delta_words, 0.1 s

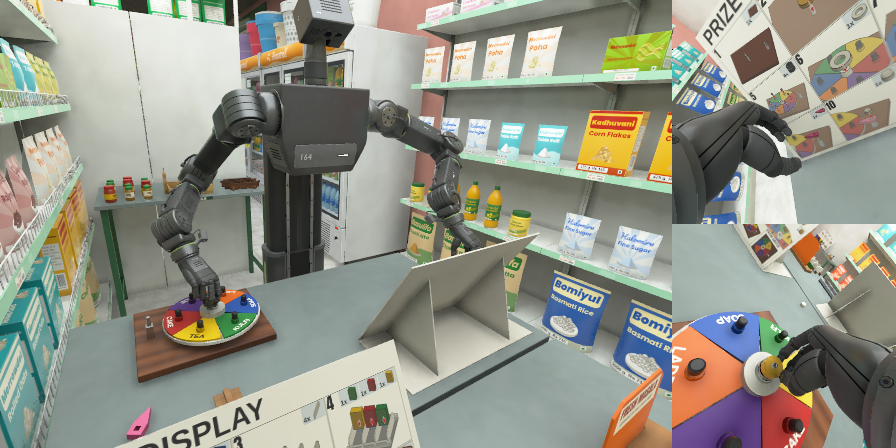R -297 459 733, 0 100 0, 83 0 -56, 0, tips 7 37 100, 19 53 105, 3 42 101, -8 34 50, -18 33 45. L 383 418 906, 0 100 0, -71 0 70, 31, tips 13 -17 105, 20 -61 106, 6 -61 106, -9 -34 56, -18 -33 50. Base. Camera 540, 1 32 95, 100 -3 0

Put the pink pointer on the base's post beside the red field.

R right 2 up 2 away 6 cw 10t508518491i498483494m502495498r499501499l500500499 L right 1 away 2 tipaway 0 close 1t501500500m500500500r500500500l500500500 B500500500
